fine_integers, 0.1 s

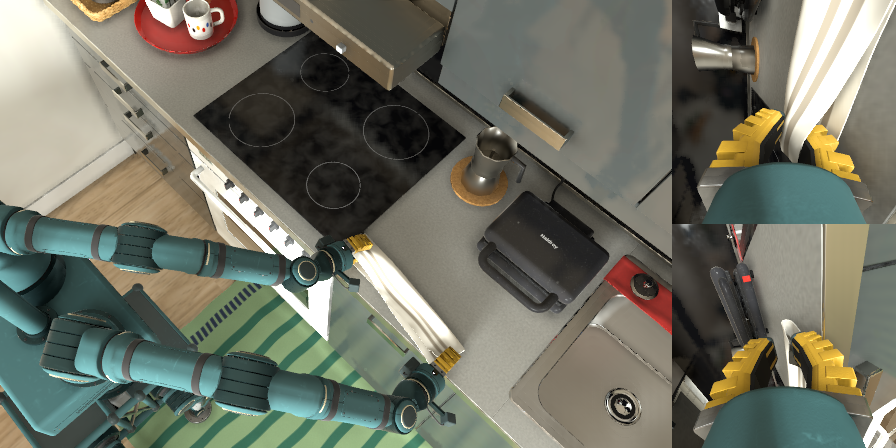R 598 -691 934, 93 -2 -38, -38 1 -93, 19. L 664 -371 934, 91 -16 -38, -37 6 -93, 0. Camera 170 -710 2226, 34 30 -89, 71 -71 3
59774,-69092,93385,-14776,15033,-10107,1913,66404,-37059,93359,-13777,16353,-11016,30

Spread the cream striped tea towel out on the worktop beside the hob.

59867,-69897,93435,-14779,15034,-10105,1800,66423,-37066,93351,-13777,16354,-11015,0
